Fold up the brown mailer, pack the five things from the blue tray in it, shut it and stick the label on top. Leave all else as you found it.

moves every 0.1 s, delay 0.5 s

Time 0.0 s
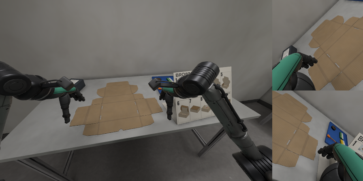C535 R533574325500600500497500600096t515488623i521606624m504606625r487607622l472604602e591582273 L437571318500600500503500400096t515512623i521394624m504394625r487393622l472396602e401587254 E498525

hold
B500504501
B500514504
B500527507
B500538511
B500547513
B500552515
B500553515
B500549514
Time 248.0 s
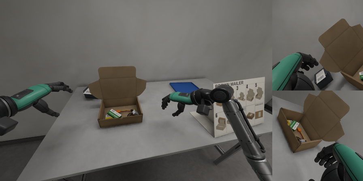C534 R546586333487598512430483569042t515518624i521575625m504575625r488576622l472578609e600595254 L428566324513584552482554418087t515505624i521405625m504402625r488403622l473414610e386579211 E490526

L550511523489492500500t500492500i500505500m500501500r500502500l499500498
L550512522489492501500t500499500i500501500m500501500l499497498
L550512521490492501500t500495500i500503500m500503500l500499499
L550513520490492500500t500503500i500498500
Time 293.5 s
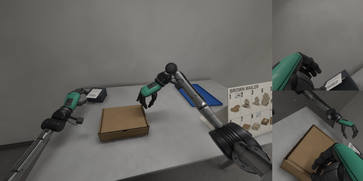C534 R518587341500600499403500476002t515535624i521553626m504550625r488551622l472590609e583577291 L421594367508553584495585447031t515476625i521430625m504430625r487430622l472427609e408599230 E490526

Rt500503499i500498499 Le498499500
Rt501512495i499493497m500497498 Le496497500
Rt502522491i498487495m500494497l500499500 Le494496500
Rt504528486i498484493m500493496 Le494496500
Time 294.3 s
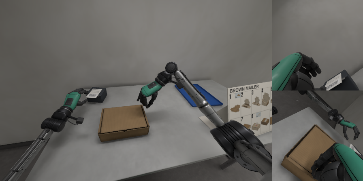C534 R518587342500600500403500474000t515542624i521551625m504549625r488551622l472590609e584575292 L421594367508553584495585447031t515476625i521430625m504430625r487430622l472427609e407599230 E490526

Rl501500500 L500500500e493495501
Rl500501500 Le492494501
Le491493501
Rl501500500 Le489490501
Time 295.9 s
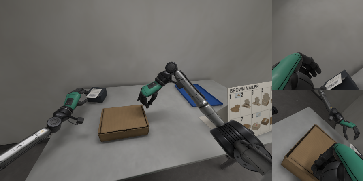C534 R518587342500600500403500474000t514546622i522550626m503549624r488551622l472588610e584575292 L422594367508553585495585447031t515476625i521430625m504430625r487430622l472427609e388578234 E490526

L502520523e518513519
L501517523e517508520
L502514520
L503511515
L502505508
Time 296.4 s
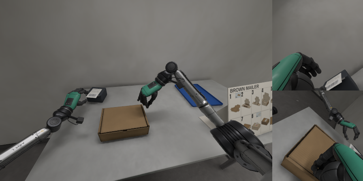C534 R518586342500600500403500474000t514546622i522550626m503549624r488551622l472588610e584575292 L421595368508553584495585447031t515476625i521430625m504430625r487430622l472427609e389579236 E490526

hold
L499500500
hold
hold
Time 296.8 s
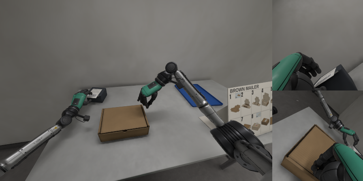C534 R518587342500600500403500474000t514546622i522550626m503549624r488551622l472588610e584575292 L422603377507553584495585447031t515476625i521430625m504430625r487430622l472427609e396583244 E490526

Lt500496500i500502500m500503500r500503500l500503500
Lt500494500i500504500m500505500r500505500l500505500
Lt500494500i500504500m500505500r500505500l500505500
Lt500495500i500505500m500505500r500505500l500505500
Lt500495500i500505500m500505500r500505500l500506500
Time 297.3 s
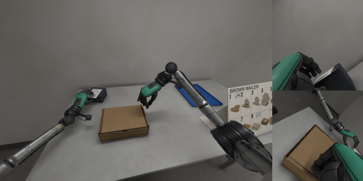C534 R518587342500600500403500474000t514546622i522550626m503549624r488551622l472588610e584575292 L422605380507553584495585447031t515476625i521430625m504430625r487430622l472427609e398584246 E490526

Lt500495500i500505500m500505500r500505500l501506500
Lt500495500i500505500m500505500r500505500l501506500
Lt500495500i500505500m500505500r500505500l500506500
Lt500495500i500505500m500505500r500505500l500506500
Lt500495500i500505500m500505500r500505500l500506500
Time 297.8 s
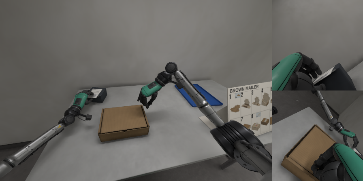C534 R518587342500600500403500474000t514546622i522550626m503549624r488551622l472588610e584575292 L422605380507553584495585447020t515470625i521435625m504435625r487435622l472433609e398584246 E490526

Lt500494500i500505500m500506500r500505500
Li500506500m500500499r500504500l500503500
Lt501491497i500503499m500503498r500504500l500503500
Lt501485494i500506497m500504497r500502499
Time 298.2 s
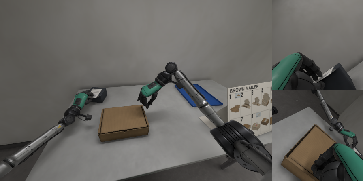C534 R518587342500600500403500474000t514546622i522550626m503549624r488551622l472588610e584575292 L422605380507553584495585447008t515464625i521441625m504442625r487442622l473441609e398584246 E490526

Lt502480491i499509495m500506497r501504498
Lt502482493
Li499510496m501507498
hold
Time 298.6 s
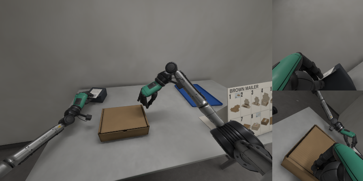C534 R518587342500600500403500474000t514546622i522550626m503549624r488551622l472588610e584575292 L422604380507553585495585447003t515462626i521445626m504444627r487447622l472447609e398584246 E490526

hold
L500499493t501484494
L499494486
L499486482
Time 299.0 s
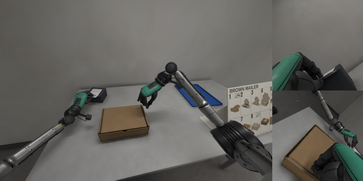C534 R518587342500600500403500474000t514546622i522550626m503549624r488551622l472588610e584575292 L422604380507553585495585448000t515458624i520445625m503445625r487447622l472449610e398584246 E490526

L498477482
L499470488
L500464493
L502456500e482472504
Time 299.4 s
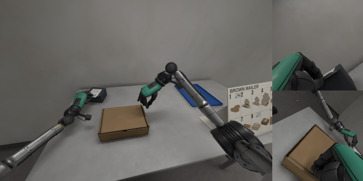C534 R518587341500600500403500474000t514546622i522550626m503549624r488551622l472588610e584575291 L422603378507553585495585447000t515457624i520446625m504445626r488447622l472449609e397583245 E490526

L506452504e484468509
L520461495500498499500e489475507
L535474482500495497500e495487503
L544489472500493497500e500499501
